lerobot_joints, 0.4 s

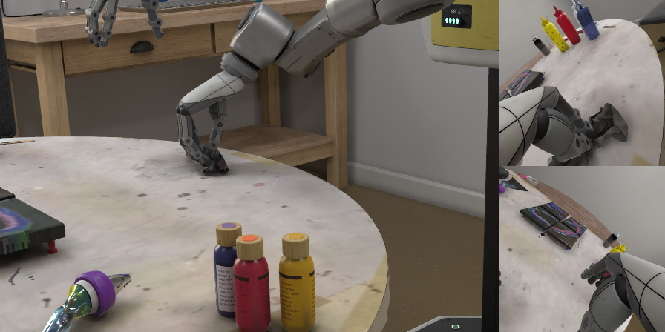R joints 19 88 -5 129 70 -74 47, 548 -439 213, 0 0 -100, 100 0 0, 104, tips 9 -10 133, 25 112 135, 7 113 135, -11 113 131. L joints 89 6 -96 96 43 -66 95, 525 -266 17, 0 0 -100, -87 50 0, 0, tips 17 -42 134, 27 -55 136, 5 -53 136, -11 -52 131. Torso joints 590. Camera 1280 833 357, -59 -76 -26, -78 62 -5
{"right_j1.pos": 18.7, "right_j2.pos": 87.9, "right_j3.pos": -5.5, "right_j4.pos": 128.8, "right_j5.pos": 70.4, "right_j6.pos": -74.2, "right_j7.pos": 46.6, "right_grip.pos": 100, "right_thumb_x.pos": 8.8, "right_thumb_y.pos": -9.9, "right_thumb_z.pos": 133.1, "right_index_x.pos": 24.9, "right_index_y.pos": 112.2, "right_index_z.pos": 134.9, "right_middle_x.pos": 6.5, "right_middle_y.pos": 112.7, "right_middle_z.pos": 135.4, "right_ring_x.pos": -11.4, "right_ring_y.pos": 113.1, "right_ring_z.pos": 131.4, "left_j1.pos": 89.2, "left_j2.pos": 5.9, "left_j3.pos": -95.7, "left_j4.pos": 95.9, "left_j5.pos": 42.8, "left_j6.pos": -66.0, "left_j7.pos": 95.3, "left_grip.pos": 0, "left_thumb_x.pos": 17.2, "left_thumb_y.pos": -42.5, "left_thumb_z.pos": 134.5, "left_index_x.pos": 26.6, "left_index_y.pos": -55.3, "left_index_z.pos": 136.1, "left_middle_x.pos": 5.2, "left_middle_y.pos": -52.8, "left_middle_z.pos": 135.8, "left_ring_x.pos": -10.9, "left_ring_y.pos": -51.8, "left_ring_z.pos": 131.4, "t1.pos": 590.0}

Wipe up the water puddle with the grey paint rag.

{"right_j1.pos": 18.7, "right_j2.pos": 87.9, "right_j3.pos": -5.5, "right_j4.pos": 128.8, "right_j5.pos": 70.4, "right_j6.pos": -74.2, "right_j7.pos": 46.6, "right_grip.pos": 100, "right_thumb_x.pos": 8.8, "right_thumb_y.pos": -9.9, "right_thumb_z.pos": 133.1, "right_index_x.pos": 24.9, "right_index_y.pos": 112.2, "right_index_z.pos": 134.9, "right_middle_x.pos": 6.5, "right_middle_y.pos": 112.7, "right_middle_z.pos": 135.4, "right_ring_x.pos": -11.4, "right_ring_y.pos": 113.0, "right_ring_z.pos": 131.4, "left_j1.pos": 88.9, "left_j2.pos": 8.5, "left_j3.pos": -96.1, "left_j4.pos": 98.1, "left_j5.pos": 42.3, "left_j6.pos": -65.5, "left_j7.pos": 95.2, "left_grip.pos": 0, "left_thumb_x.pos": 20.1, "left_thumb_y.pos": -69.2, "left_thumb_z.pos": 122.6, "left_index_x.pos": 21.4, "left_index_y.pos": -38.4, "left_index_z.pos": 128.8, "left_middle_x.pos": 5.4, "left_middle_y.pos": -43.6, "left_middle_z.pos": 130.8, "left_ring_x.pos": -10.9, "left_ring_y.pos": -51.7, "left_ring_z.pos": 131.4, "t1.pos": 590.0}
